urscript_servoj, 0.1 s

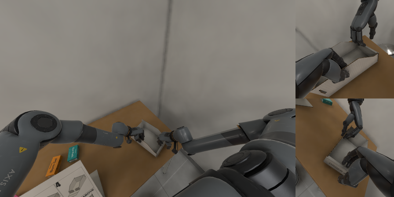R joints 14 88 -72 125 8 -25 61, 369 -267 78, -10 -6 -99, 87 47 -12, 35, tips 17 21 123, 26 72 124, 6 73 124, -15 72 121. L joints 91 13 -132 82 71 10 49, 471 -134 77, -23 -10 -97, -36 93 -1, 0, tips 17 -38 123, 24 -52 125, 6 -50 123, -13 -48 121. Torso joints 844. Base. Camera 125 -34 760, 70 -31 -64, -41 -91 0
servoj([0.2453, 1.5274, -1.2582, 2.1842, 0.1436, -0.4446, 1.0717]) # right
rq_move(162) # right
set_thumb([0.017, 0.021, 0.123]) # right
set_index([0.026, 0.072, 0.124]) # right
set_middle([0.006, 0.073, 0.124]) # right
set_ring([-0.015, 0.072, 0.121]) # right
servoj([1.5839, 0.2282, -2.3055, 1.4338, 1.2341, 0.1669, 0.8465]) # left
rq_move(255) # left
set_thumb([0.017, -0.038, 0.123]) # left
set_index([0.024, -0.052, 0.125]) # left
set_middle([0.006, -0.050, 0.123]) # left
set_ring([-0.013, -0.048, 0.121]) # left
set_torso([0.844])
set_base([0.000, 0.000, 0.0000])

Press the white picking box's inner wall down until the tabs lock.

servoj([0.2985, 1.5231, -1.3098, 2.1848, 0.2335, -0.4779, 1.0076]) # right
set_index([0.025, 0.073, 0.124]) # right
set_ring([-0.014, 0.072, 0.121]) # right
servoj([1.5737, 0.2107, -2.3204, 1.4144, 1.2352, 0.1726, 0.8541]) # left
set_thumb([0.023, -0.079, 0.099]) # left
set_index([0.022, -0.027, 0.111]) # left
set_middle([0.006, -0.040, 0.118]) # left
set_ring([-0.012, -0.042, 0.118]) # left
set_base([0.000, 0.000, -0.0003])
